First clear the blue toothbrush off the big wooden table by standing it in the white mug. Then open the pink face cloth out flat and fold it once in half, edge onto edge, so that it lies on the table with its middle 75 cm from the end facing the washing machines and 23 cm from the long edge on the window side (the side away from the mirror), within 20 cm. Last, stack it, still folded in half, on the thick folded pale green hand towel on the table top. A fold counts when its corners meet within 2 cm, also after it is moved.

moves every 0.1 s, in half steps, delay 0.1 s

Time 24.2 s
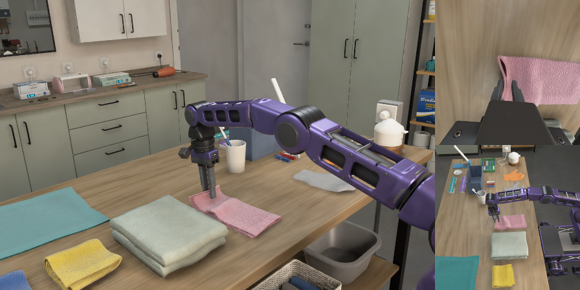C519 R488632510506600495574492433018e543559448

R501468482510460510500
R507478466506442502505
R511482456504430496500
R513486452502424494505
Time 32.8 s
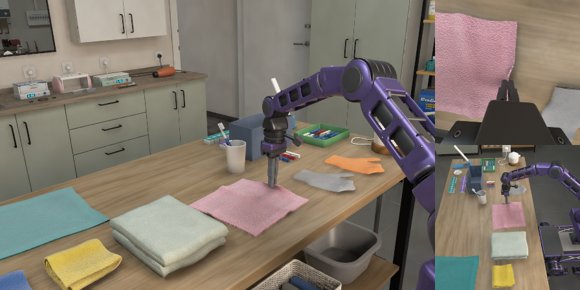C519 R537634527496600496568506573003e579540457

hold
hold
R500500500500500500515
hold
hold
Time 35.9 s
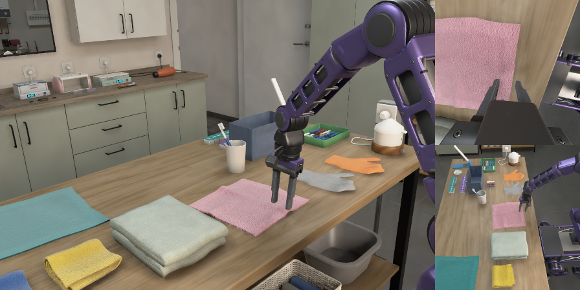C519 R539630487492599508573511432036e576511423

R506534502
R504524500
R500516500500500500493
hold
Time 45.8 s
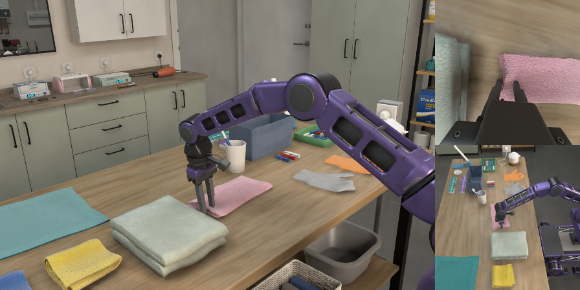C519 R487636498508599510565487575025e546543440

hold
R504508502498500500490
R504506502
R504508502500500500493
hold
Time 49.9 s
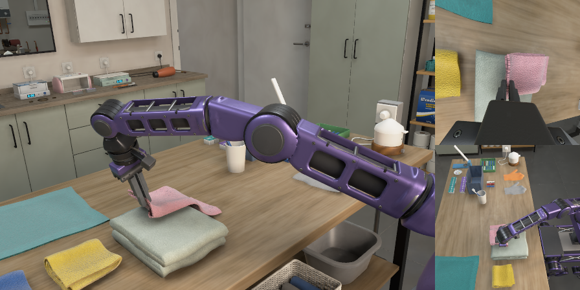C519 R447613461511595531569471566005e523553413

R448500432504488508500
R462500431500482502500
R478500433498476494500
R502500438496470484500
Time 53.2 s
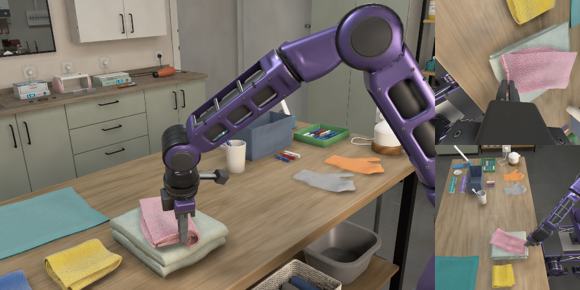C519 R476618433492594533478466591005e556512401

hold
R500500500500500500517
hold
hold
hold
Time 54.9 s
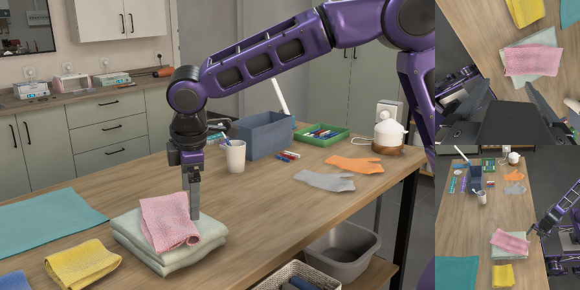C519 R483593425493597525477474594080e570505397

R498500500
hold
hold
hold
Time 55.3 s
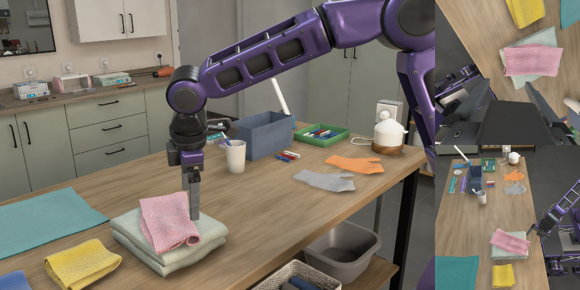C519 R482593425493597525477474594080e569505397

hold
hold
hold
hold
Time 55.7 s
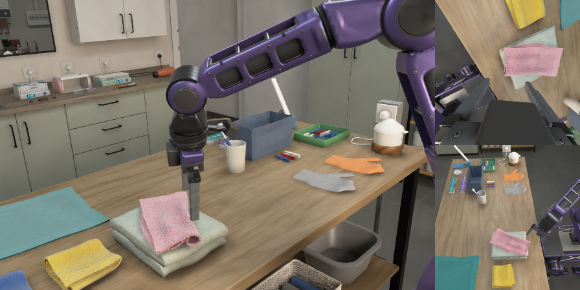C519 R482593425494597525477474594080e569505397

hold
hold
hold
hold
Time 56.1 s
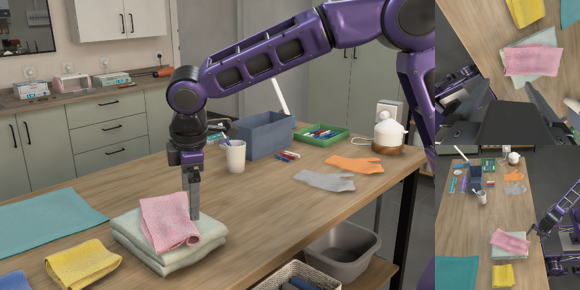C519 R482593425494597525477474594080e569505397

done
